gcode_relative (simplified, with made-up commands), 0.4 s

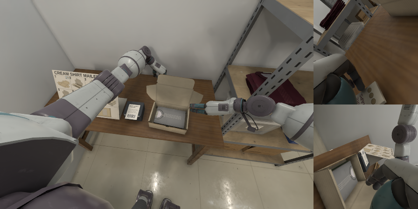R 554 -95 192, 52 30 -80, -37 92 11, 115, tips 22 -10 153, 30 125 155, 6 125 154. L 863 251 53, 27 -6 -96, 6 100 -4, 24, tips 24 -28 137, 24 -89 139, 8 -55 79. Base. Camera 104 24 755, 56 20 -80, 33 -94 0

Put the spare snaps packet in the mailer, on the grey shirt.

T1 G91 G1 X0.0 Y0.0 Z0.0 A0.0 B0.0 C0.0 S114.3
T2 G91 G1 X-0.5 Y12.2 Z20.5 A0.0 B0.0 C0.0 S8.8
